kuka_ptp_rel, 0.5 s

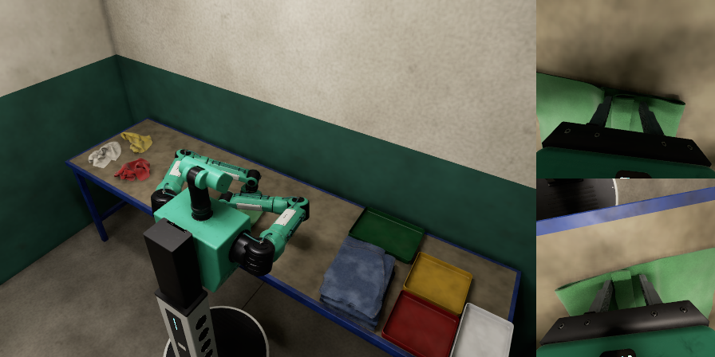R joints 77 -5 -101 101 73 -75 110, 365 189 28, 0 14 -99, 2 99 14, 50. L joints 82 36 -100 98 77 -84 -116, 581 185 27, 0 14 -99, -1 -99 -14, 50. Torso joints 618. Base. Camera -639 -777 1470, 64 44 -63, 56 -83 0

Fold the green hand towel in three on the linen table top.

R: PTP_REL {A1 2.12, A2 -2.96, A3 1.48, A4 -2.54, A5 4.14, A6 -4.71, A7 -0.72}
R: GRIP(41.7)
L: PTP_REL {A1 0.42, A2 3.19, A3 2.35, A4 1.94, A5 2.32, A6 1.48, A7 -2.00}
L: GRIP(40.6)
